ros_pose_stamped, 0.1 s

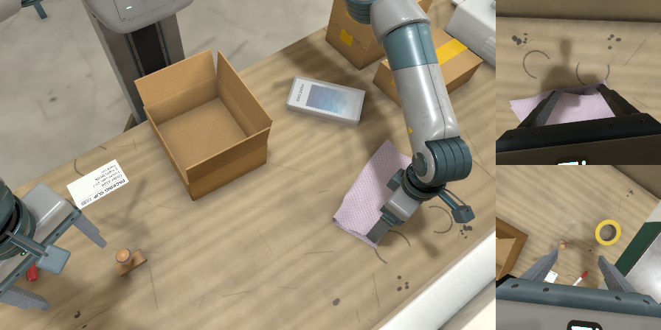R 619 -401 243, 0 0 -100, 34 -94 0, 101. L 810 164 15, 0 -1 -100, 17 -98 1, 106. Camera 885 -258 809, -40 27 -88, 57 82 -1
right_pose: {position: {x: 0.6189, y: -0.4013, z: 0.2435}, orientation: {x: 0.985, y: 0.173, z: 0.001, w: 0.002}}
right_gripper: {position: 0.1006}
left_pose: {position: {x: 0.8100, y: 0.1644, z: 0.0152}, orientation: {x: 0.996, y: 0.087, z: -0.002, w: 0.005}}
left_gripper: {position: 0.1058}

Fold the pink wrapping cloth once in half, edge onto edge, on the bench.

right_pose: {position: {x: 0.6194, y: -0.4011, z: 0.2434}, orientation: {x: 0.985, y: 0.174, z: 0.000, w: 0.002}}
left_pose: {position: {x: 0.8106, y: 0.1586, z: 0.0100}, orientation: {x: 0.996, y: 0.087, z: -0.001, w: 0.008}}
left_gripper: {position: 0.1128}
